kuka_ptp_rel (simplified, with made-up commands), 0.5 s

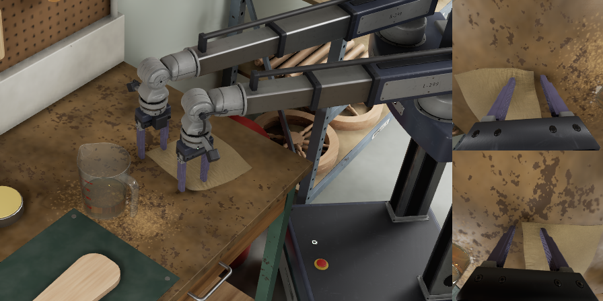R joints -24 206 221 0 -91 -93, 799 169 20, -2 -1 -100, -88 -47 3, 54. L joints 11 127 150 1 -91 -73, 710 292 20, -2 -2 -100, 88 47 -3, 54. Torso joints 650. Camera 949 1610 1287, -17 -74 -65, -98 15 9

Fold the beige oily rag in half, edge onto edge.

R: PTP_REL {A1 0.01, A2 0.4, A3 0.4, A4 0.01, A5 -0.05, A6 -0.01}
L: PTP_REL {A1 0.02, A2 0.7, A3 0.6, A4 0.01, A5 -0.05, A6 -0.02}
SET_torso({t1 -8.9})
